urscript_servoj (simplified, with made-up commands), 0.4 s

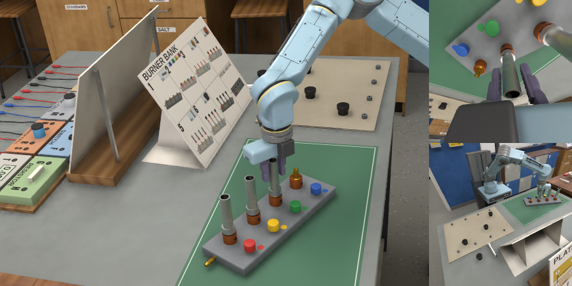R joints 7 50 60 96 -69 75 -89, 527 257 110, 0 0 -100, 70 72 0, 31. Torso joints 518. Base. Camera 261 1320 860, 31 -80 -52, -95 -30 -11
servoj([0.1299, 0.8730, 1.0480, 1.6821, -1.2047, 1.3028, -1.5576])
rq_move(145)
set_torso([0.518])
set_base([0.000, 0.000, 0.0000])

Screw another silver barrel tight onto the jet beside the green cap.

servoj([0.1432, 0.9019, 1.0839, 1.6661, -1.2513, 1.3392, -1.8614])
